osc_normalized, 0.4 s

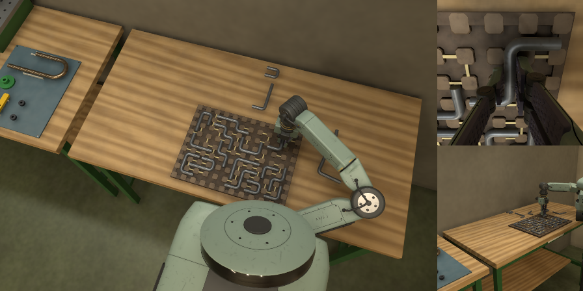R 615 -8 40, 0 0 -100, 0 -100 0, 13. Base. Camera 8 12 1332, 36 15 -92, 31 -95 -3

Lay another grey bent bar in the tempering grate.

[-0.001, 0.000, -0.043, 0.000, 0.000, 0.000, 0.99, 0.000, 0.000, 0.000]
